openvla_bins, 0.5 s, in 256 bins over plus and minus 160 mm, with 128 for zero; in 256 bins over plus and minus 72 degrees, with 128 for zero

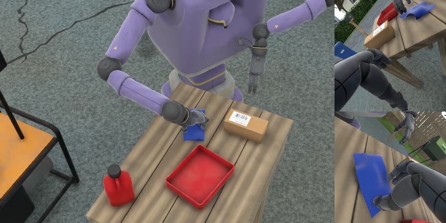R 102 63 1628, 6 66 75, 86 -42 30, 50, tips 28 9 106, 26 74 107, 7 74 107. L 350 -126 1773, 6 65 76, 14 -76 64, 83, tips 17 11 104, 26 -92 107, 7 -92 107. Camera 2112, -6 -65 -75

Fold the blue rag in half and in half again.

130 114 129 128 136 137 153 128 128 128 128 128 128 128 128 128 128 128 128 128 128 128 255 128 128 128 128 128 128 128 128 128
